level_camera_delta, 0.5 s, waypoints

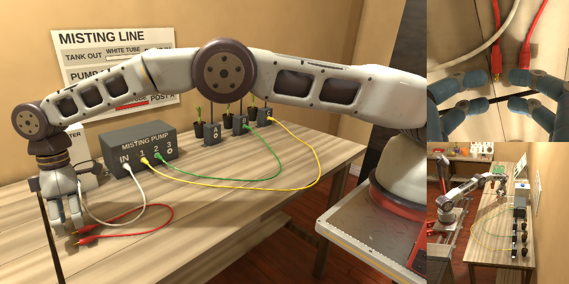R -338 412 445, 4 99 -14, 50 -14 -85, 21, tips 18 -18 131, 18 18 130, -18 19 131, -18 -18 131. Base. Camera 443, -1 42 91, 100 2 0

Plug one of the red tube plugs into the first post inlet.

R516527506500500500501i500500500m500500500r500500500
